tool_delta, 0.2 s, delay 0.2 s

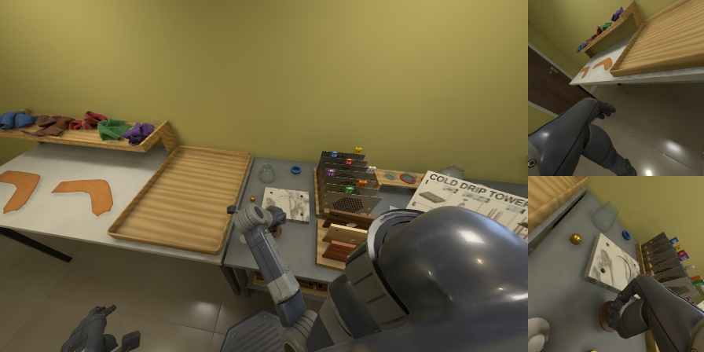R 37 641 344, 17 98 -9, 48 0 88, 4, tips 15 31 124, 22 44 123, 6 57 125, -11 43 56, -22 42 51. L -383 608 30, -9 99 10, 67 13 -73, 96, tips 15 12 123, 21 -106 124, 4 -106 125, -13 -107 122, -28 -104 102. Base. Head -26 46. Camera 686, 0 72 70, 100 0 0

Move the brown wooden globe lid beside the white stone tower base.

R502500513500500500497t499509497i501503501m500492496r500500499l501500500 L500500500 B500500500
